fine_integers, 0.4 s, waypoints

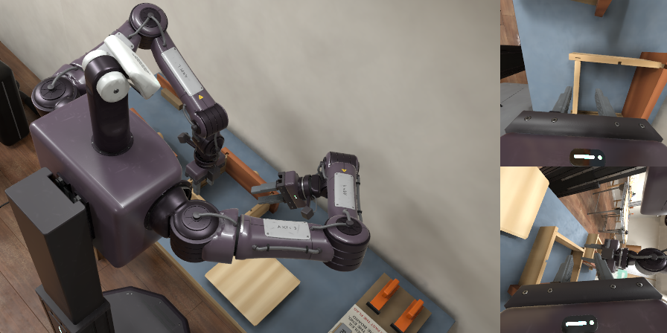R 399 -156 202, -53 69 -50, -30 39 87, 40. L 353 9 117, 0 0 -100, 100 -2 0, 44. Base. Camera -322 -585 1367, 52 35 -78, 68 -72 13
39910,-15559,20214,7964,-23405,-13625,3985,35280,939,11661,22449,21938,-6,4403,0,0,0

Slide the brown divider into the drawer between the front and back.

39938,-15464,20186,7961,-23415,-13589,3986,42439,15090,11986,22425,22006,-52,4403,11,4,0
